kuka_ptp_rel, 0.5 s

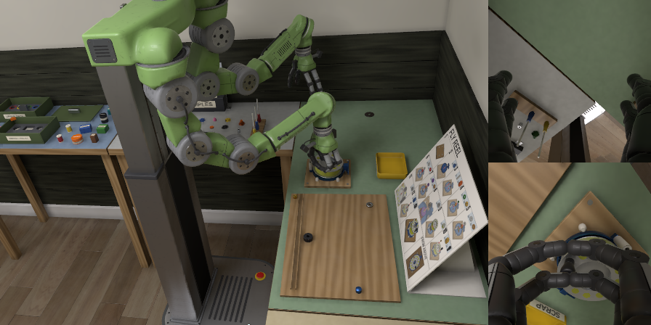R joints -41 6 37 64 132 132 37, 433 111 71, 2 3 -100, -72 70 1, 0, tips 19 -8 130, 18 5 130, -18 6 125, -18 -7 124. L joints 49 -27 89 53 115 154 -159, 330 484 181, 0 0 -100, 70 -71 0, 126, tips 18 74 147, 18 -74 147, -18 -74 147, -18 74 147. Torso joints 746. Base. Camera 538 -1178 1041, -24 78 -58, 97 21 -12

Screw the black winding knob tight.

R: PTP_REL {A1 -1.13, A2 2.64, A3 -5.00, A4 3.28, A5 -0.92, A6 1.64, A7 33.85}
R: SET_ring({ring_x 0.0, ring_y -0.4, ring_z -1.0})
L: PTP_REL {A1 -0.03, A2 -0.11, A3 0.07, A4 0.07, A5 -0.03, A6 0.02, A7 0.01}
